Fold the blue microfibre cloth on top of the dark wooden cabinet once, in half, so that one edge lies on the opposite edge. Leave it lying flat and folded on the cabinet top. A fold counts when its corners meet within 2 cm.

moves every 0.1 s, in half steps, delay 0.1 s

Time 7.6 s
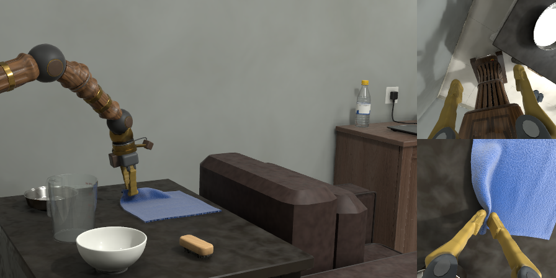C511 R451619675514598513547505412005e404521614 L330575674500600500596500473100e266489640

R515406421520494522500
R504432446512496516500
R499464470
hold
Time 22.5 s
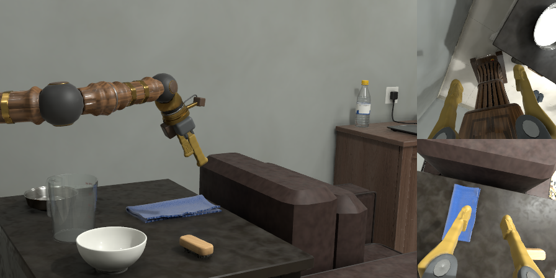C511 R497583638538586533547512413060e426539559 L330575674500600500596500473100e266489640

R499500494
hold
hold
hold
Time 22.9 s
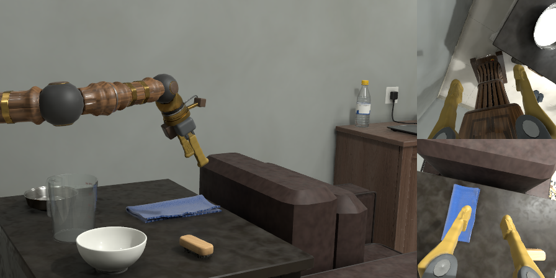C511 R498584638538586533547512413060e426539559 L330575674500600500596500473100e266489640

hold
hold
hold
hold
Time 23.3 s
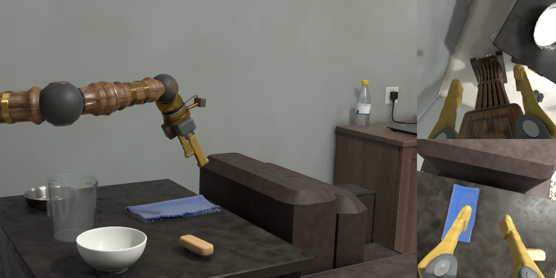C511 R498584638538586533548512413060e426539559 L330575674500600500596500473100e266489640

hold
hold
hold
hold
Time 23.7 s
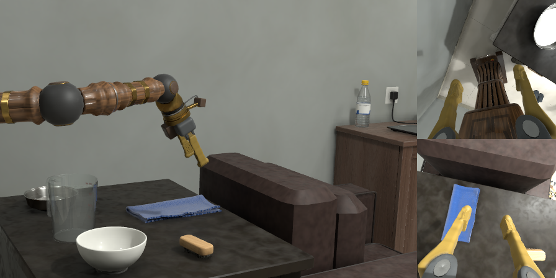C511 R498584638538586533548512413060e426539559 L330575674500600500596500473100e266489640

hold
hold
hold
hold
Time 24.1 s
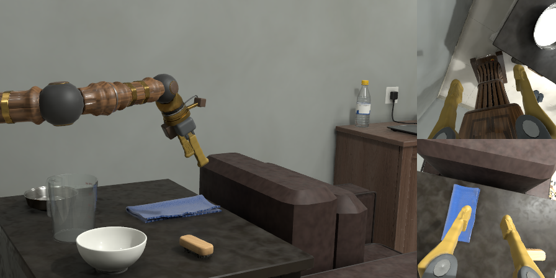C511 R498584638538586533547512413060e426539559 L330575674500600500596500473100e266489640

hold
hold
hold
hold
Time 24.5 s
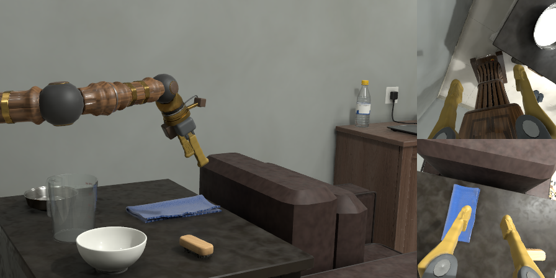C511 R498584638538586533547512413060e426539559 L330575674500600500596500473100e266489640

done
